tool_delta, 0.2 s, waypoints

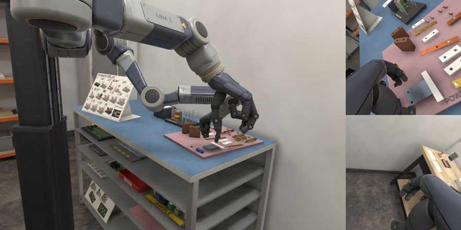R 151 172 574, 1 100 0, 100 -1 0, 49, tips 15 14 125, 24 79 126, 6 78 125, -10 40 66, -21 40 60. L 183 354 1005, 0 100 1, 54 0 -84, 50, tips 15 -14 124, 23 -79 126, 6 -79 125, -10 -40 66, -21 -40 59. Base. Camera 428, 1 25 97, 100 -4 0

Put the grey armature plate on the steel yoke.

R500500500500500500501t500500500m500499500r500500500l500500499 L501498501t500500500i500500500m500499500r500500499l500500500 B500500500
